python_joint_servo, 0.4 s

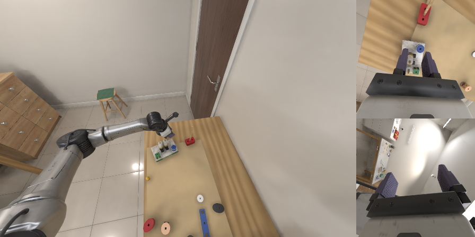R joints 139 6 9 103 143 -54 102, -157 -241 988, -85 49 -20, -41 -35 84, 94. L joints 50 49 -64 100 -118 64 7, 561 243 209, 33 -27 -90, -63 -78 0, 34. Torso joints 489. Base. Head 25 51. Camera 229 32 832, 57 27 -78, 43 -90 0
right.servo_j([2.423, 0.113, 0.153, 1.791, 2.503, -0.937, 1.783])
right.gripper.move(0.094)
left.servo_j([0.876, 0.856, -1.112, 1.739, -2.066, 1.111, 0.116])
left.gripper.move(0.034)
torso.move(0.489)
base.move(0.000, 0.000, 0.000)
head.move(0.441, 0.891)

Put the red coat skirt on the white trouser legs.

left.servo_j([1.079, 0.652, -1.144, 1.562, -1.980, 1.394, 0.087])
